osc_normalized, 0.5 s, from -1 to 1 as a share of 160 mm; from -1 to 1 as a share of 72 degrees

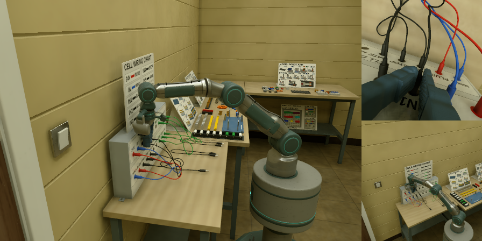R 636 349 198, 8 -6 -100, -14 99 -7, 8. Base. Camera 124 1365 716, 31 -89 -34, -95 -32 0

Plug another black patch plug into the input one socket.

[-0.005, 0.001, 0.010, 0.000, 0.000, 0.000, 0.48, 0.000, 0.000, 0.000]
